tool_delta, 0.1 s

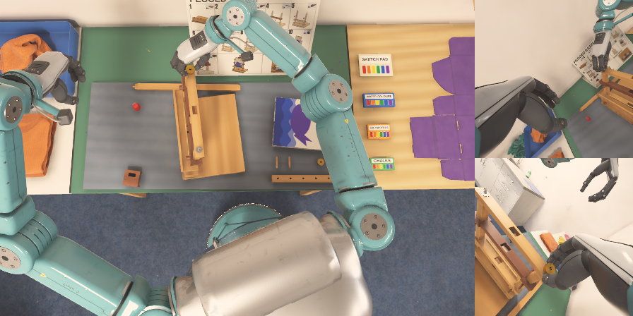R -123 822 393, -21 98 -3, -92 -21 -34, 20, tips 15 28 124, 24 64 126, 7 63 125. L -337 646 264, 0 100 0, -5 0 -100, 33, tips 15 -23 125, 24 -70 125, 7 -71 126. Base. Camera 1154, 0 98 18, 100 0 0

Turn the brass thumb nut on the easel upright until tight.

R500498500501499542483t502518494i499494497m499495497 L501500500500500500501t500499500i500499500m500500500 B500500500
